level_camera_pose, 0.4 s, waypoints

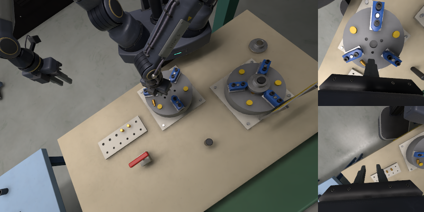R -483 471 274, 1 100 0, 99 -1 13, 32. L -110 610 252, 0 100 0, 89 0 -45, 0. Base. Camera 763, -18 94 29, 98 19 0
R379618318501600500599499513032 L472652313500600500589500455000 B500500500

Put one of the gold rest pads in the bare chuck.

L466654311505598479599492485036
